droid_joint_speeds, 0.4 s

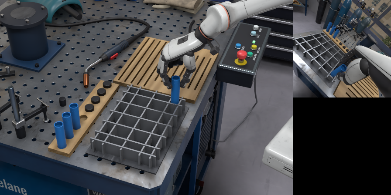R joints -13 -2 125 19 28 -45, 543 175 138, -1 0 -100, 86 51 -1, 19, tips 21 47 176, 34 89 178, 8 86 177, -15 61 80, -31 59 72. Torso joints 542. Base. Camera -189 1246 1129, 49 -60 -63, -78 -63 0

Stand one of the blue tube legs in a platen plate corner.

[0.00, 0.09, 0.07, 0.24, -0.17, -0.17, 0.97, 0.000, 0.000, 0.000, 0.000, 0.000, 0.000, 0.000, 0.000, 0.000, 0.000, 0.000, 0.000, 0.000, 0.000, 0.000, 0.000, 0.000, 0.000, 0.000]
